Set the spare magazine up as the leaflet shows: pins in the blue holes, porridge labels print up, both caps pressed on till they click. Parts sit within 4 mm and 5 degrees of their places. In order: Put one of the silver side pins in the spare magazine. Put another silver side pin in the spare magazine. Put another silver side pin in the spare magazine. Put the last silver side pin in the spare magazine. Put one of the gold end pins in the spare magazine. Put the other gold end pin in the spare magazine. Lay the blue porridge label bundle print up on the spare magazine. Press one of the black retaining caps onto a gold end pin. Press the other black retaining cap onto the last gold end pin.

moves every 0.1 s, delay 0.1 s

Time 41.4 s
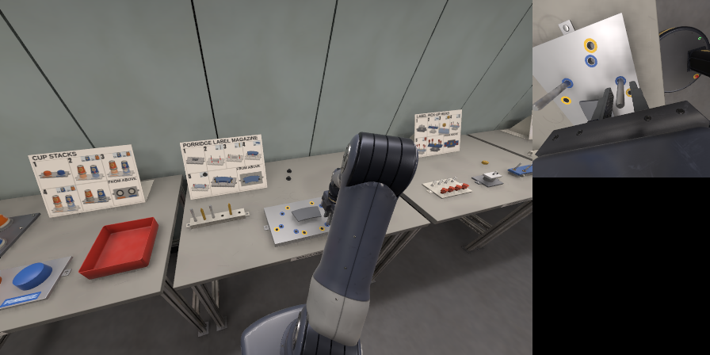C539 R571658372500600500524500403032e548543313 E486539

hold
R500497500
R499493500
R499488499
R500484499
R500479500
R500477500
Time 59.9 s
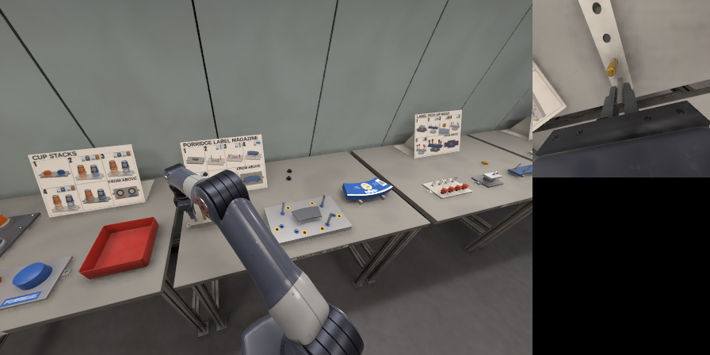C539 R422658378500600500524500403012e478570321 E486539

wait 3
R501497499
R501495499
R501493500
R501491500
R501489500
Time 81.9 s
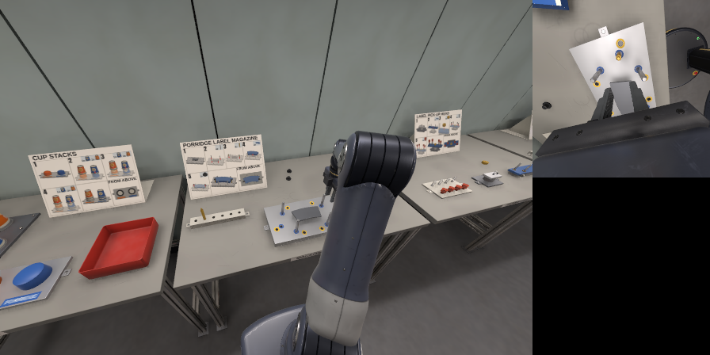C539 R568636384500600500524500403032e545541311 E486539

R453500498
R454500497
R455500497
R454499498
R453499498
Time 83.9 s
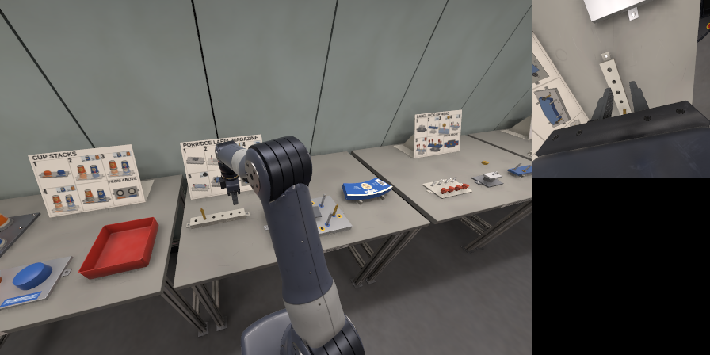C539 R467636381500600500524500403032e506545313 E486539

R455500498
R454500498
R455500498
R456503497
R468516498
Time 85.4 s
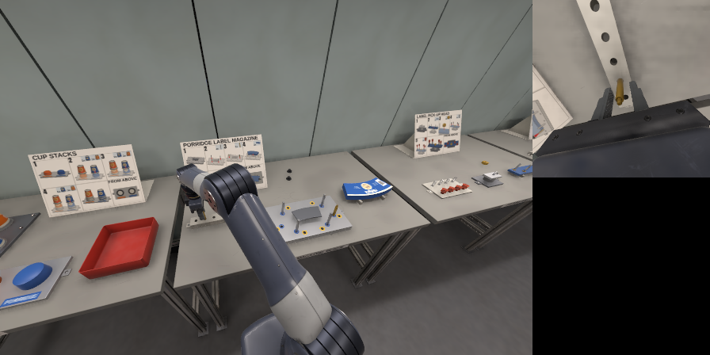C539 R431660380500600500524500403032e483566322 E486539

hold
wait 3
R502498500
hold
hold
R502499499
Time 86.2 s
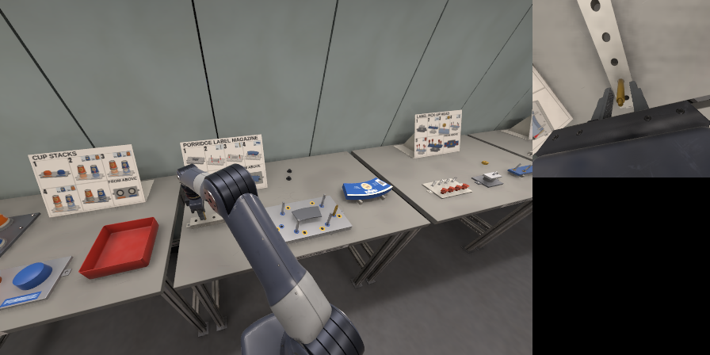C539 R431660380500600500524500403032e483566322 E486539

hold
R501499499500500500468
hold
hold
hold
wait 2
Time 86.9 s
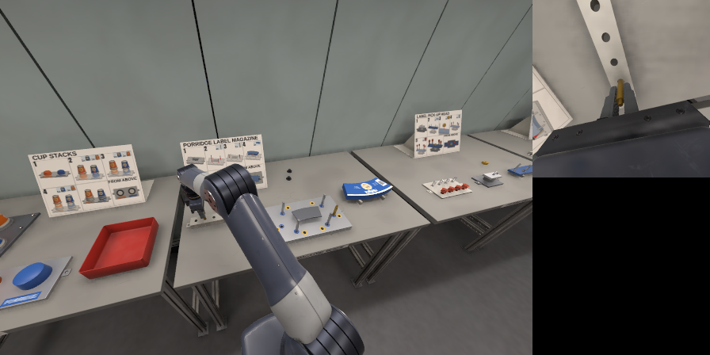C539 R431660380500600500524500403011e483566322 E486539

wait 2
R502497499
R502495499
R501493500
R501491499
R501489499
R501488499
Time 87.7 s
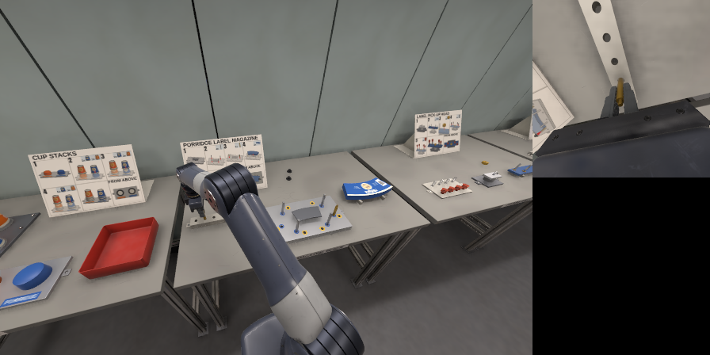C539 R431658380500600500524500403011e483565322 E486539

R501488500
R501488500
R502487499
R502485499
R503481499
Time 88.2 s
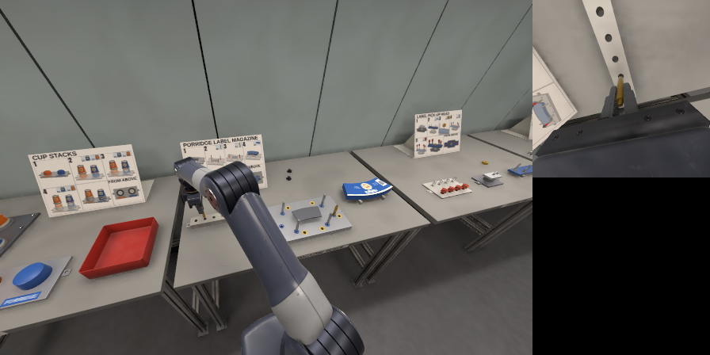C539 R431652380500600500524500403011e484563321 E486539

R507477498
R519478497
R532483496
R541490495
R546496494
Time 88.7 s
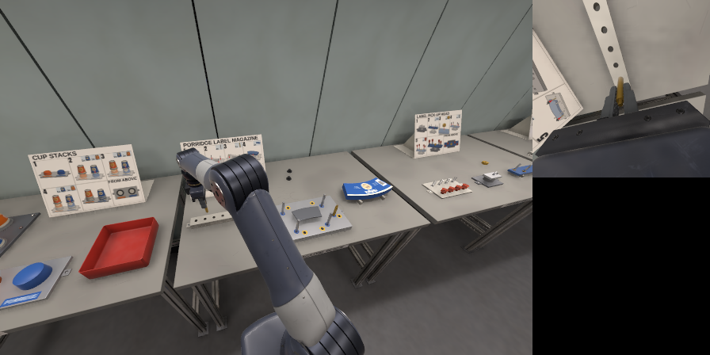C539 R439642379500600500524500403011e490556317 E486539

R549499493
R548499494
R548499494
R548499494
R548499494
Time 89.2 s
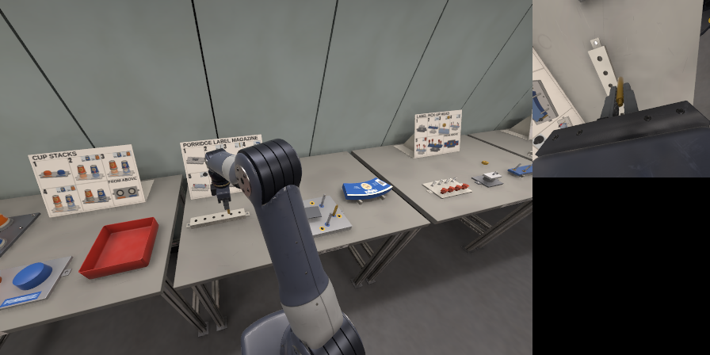C539 R464641376500600500524500403011e504545311 E486539

R548499494
R549499494
R549499494
R548499494
R548499494
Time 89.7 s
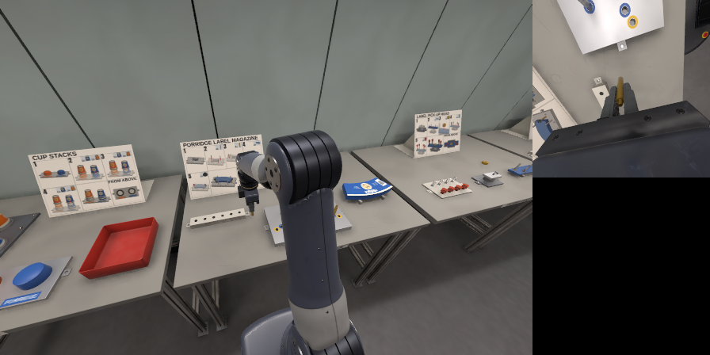C539 R490641373499600500524500403011e517538306 E486539

R548499494
R546501495
R539507496
R531514497
R518518498
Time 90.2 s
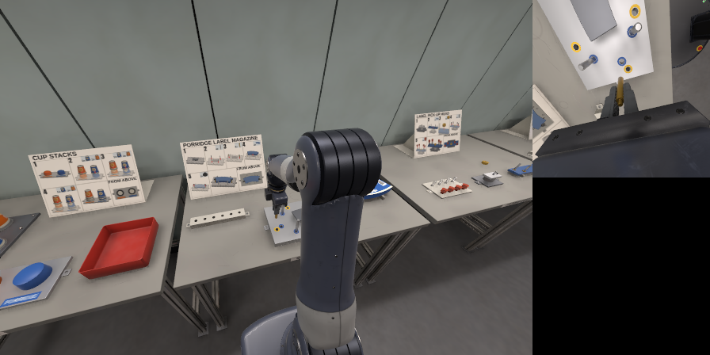C539 R514643370499600500524500403011e526536302 E486539

R506520498
R501517498
R500510500
R500505500
R500503499
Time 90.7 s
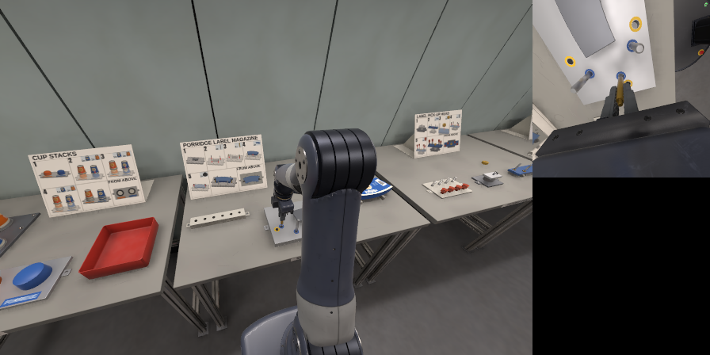C539 R519652370500600500524500403011e527537306 E486539

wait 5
R500499500
hold
R500500499
R500500499
hold
hold
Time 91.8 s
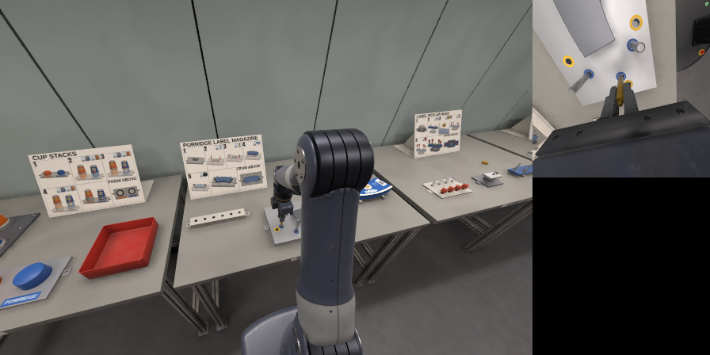C539 R518653370500600500524500403011e527538307 E486539

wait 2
R501500499
R501501499
R501502499
R500502499
R500502499
R501503499
R501504500
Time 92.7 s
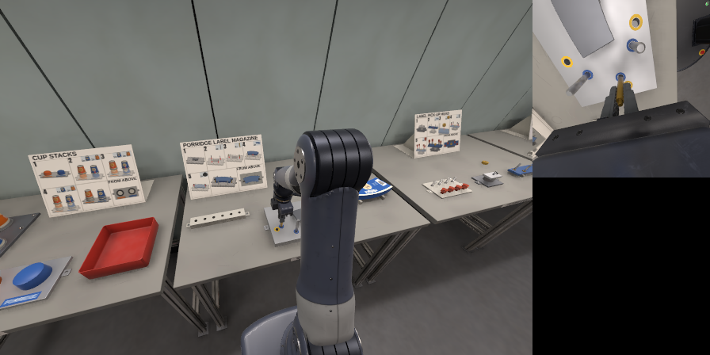C539 R518654369500600500524500403011e527538307 E486539

R501504500
R500505499
R500505499
R501505500
R501505499
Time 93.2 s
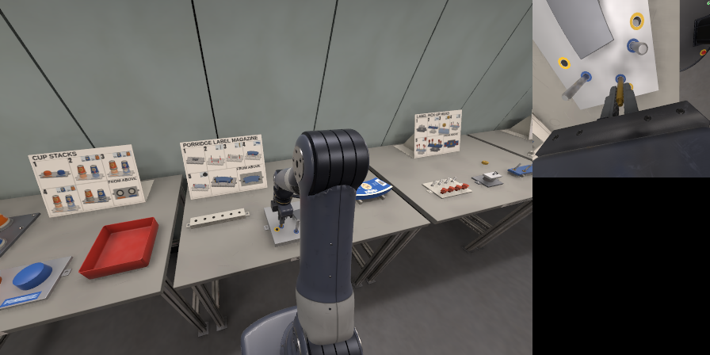C539 R519657369500600500524500403011e526539309 E486539

R500505499
R500505499
R501506499
R501505499
R500503499
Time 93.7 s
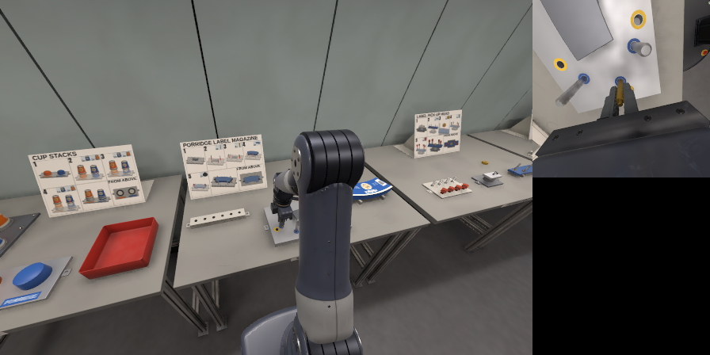C539 R519660369500600500524500403011e526540311 E486539

R500502499
hold
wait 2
R501502499500500500521
hold
hold
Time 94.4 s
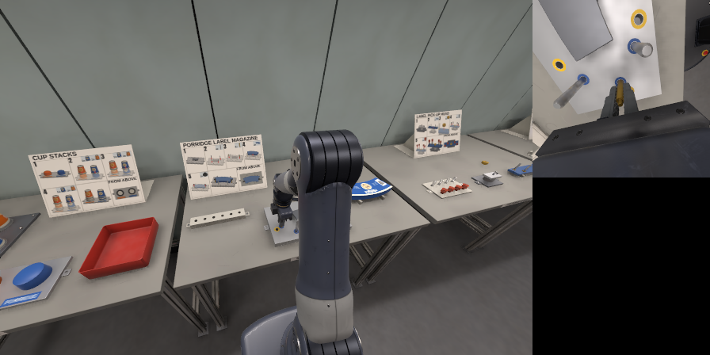C539 R519660369500600501524501403012e526540312 E486539

hold
hold
hold
hold
hold
R500496500
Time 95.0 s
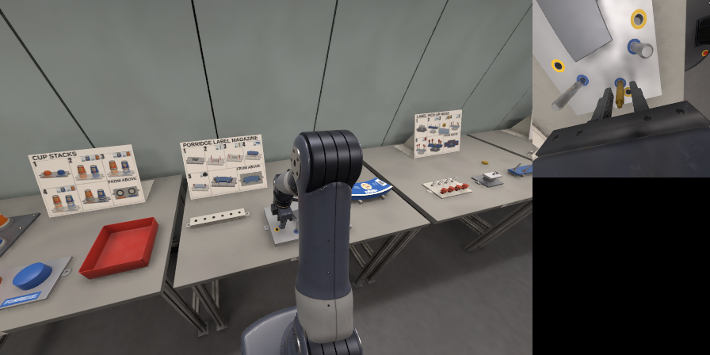C539 R519661369500600500524500403032e526540312 E486539

R500491499500500500506
R500483499
R501477499500500500510
R501473499
R501473500500500500505
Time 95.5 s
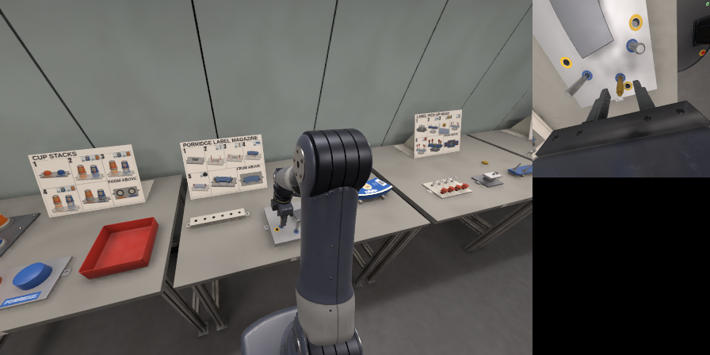C539 R519653369500600501524500403044e526538307 E486539

R500473500
R500476499
R501482500
R501488500
hold
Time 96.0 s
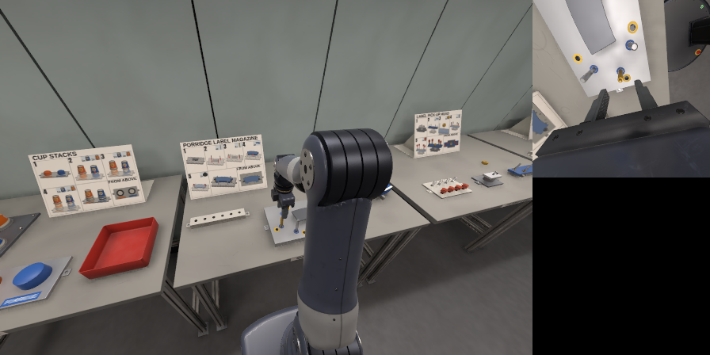C539 R519641369500600501524501403049e527535300 E486539

R500498499
hold
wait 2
R501495500e500495501
R501487500e500487501
R500479500e500481500
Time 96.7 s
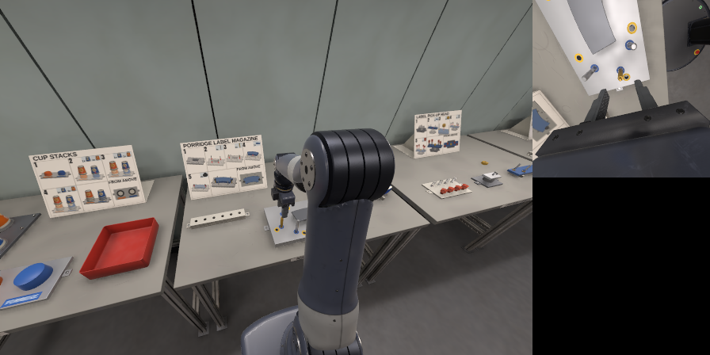C539 R519640369500600500524500403049e528535299 E486539

R500475499e500479498
R500475499e500479498
R501478500e500479500
R501480500e500480501
R501484499e500481503
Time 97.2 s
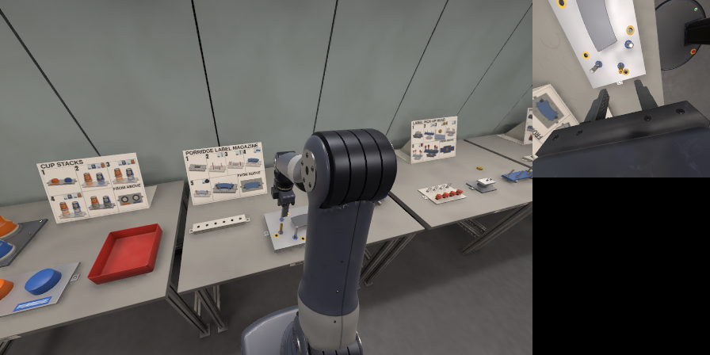C539 R519639369500600501524500403049e528535298 E486539

R500491499e500487503
hold
hold
hold
hold
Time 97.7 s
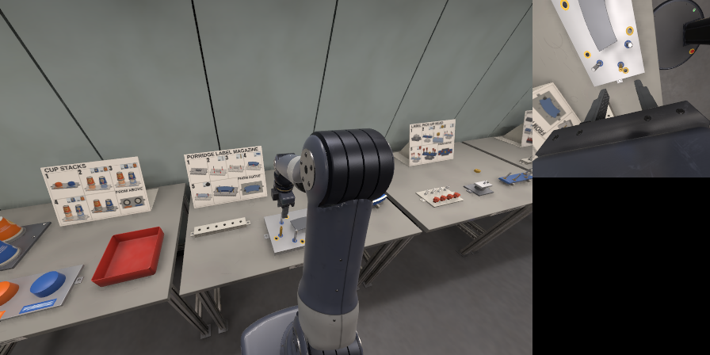C539 R519640369500600500524500403049e528534299 E486539

hold
B503496500
B508488500
B514478500
B520469500
B526461500
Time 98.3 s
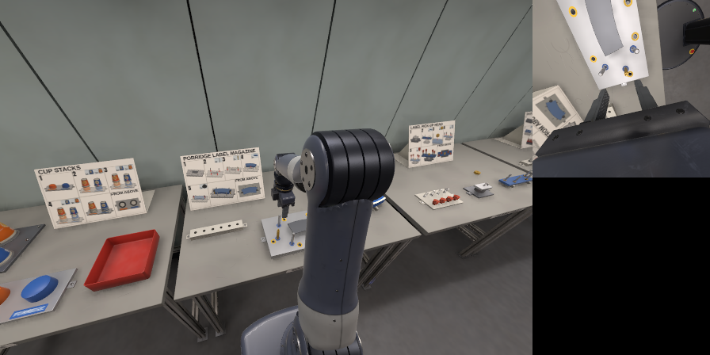C539 R519640369500600501524501403049e527534298 E486539

B530454500
B533449500
B535446500
B535446500
B535447500
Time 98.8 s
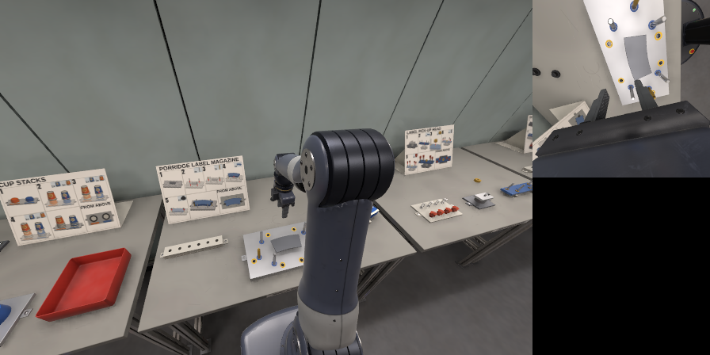C539 R519640369500600500524500403049e525534297 E486539

B533450500
B531453500
B526460500
B521467500
B515477500
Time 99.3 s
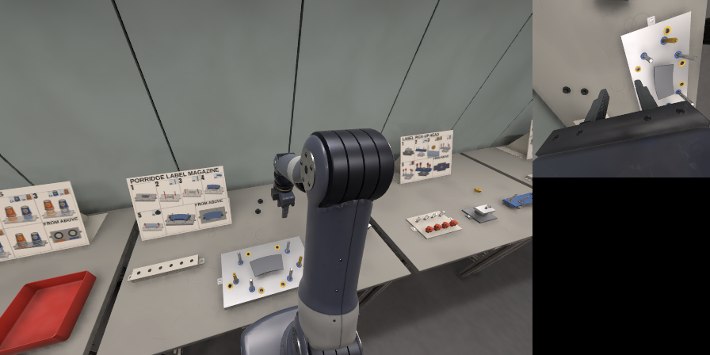C539 R518640369500600500524500403049e526535297 E486539

B509487500
R499499498500500500500
hold
hold
hold
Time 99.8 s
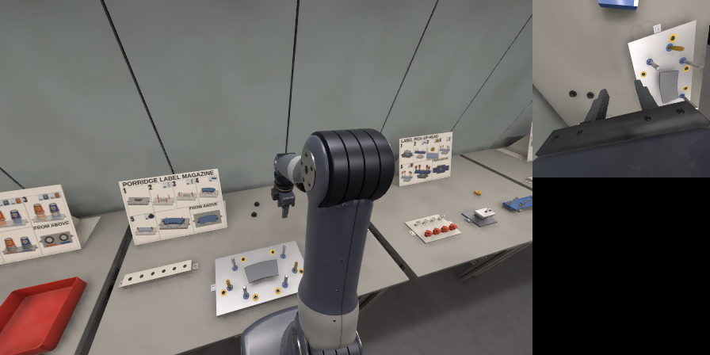C539 R519640369500600500524500403049e528534299 E486539

hold
R506500500500500500504
R514500500500500500511
R525500500
R535500501500500500508
R541500501
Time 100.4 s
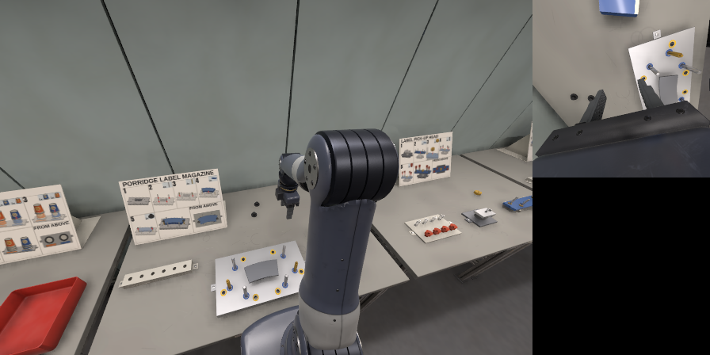C539 R525640369500600500524500403060e530534299 E486539

R543500501500500500508
R543500501
R545500501500500499508
R545500501
R544500501500500500508
